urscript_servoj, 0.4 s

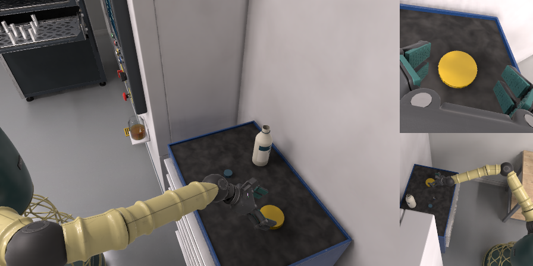R joints 121 48 39 81 59 36 76, 1011 -533 1035, 76 -25 -60, -32 -95 0, 112. Torso joints 630. Camera 621 -946 1888, 25 69 -68, 93 -36 -2
servoj([2.1038, 0.8379, 0.6875, 1.4189, 1.0372, 0.6296, 1.3180])
rq_move(0)
set_torso([0.630])

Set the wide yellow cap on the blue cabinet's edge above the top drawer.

servoj([2.0527, 0.7988, 0.6962, 1.3499, 1.0518, 0.5978, 1.3158])
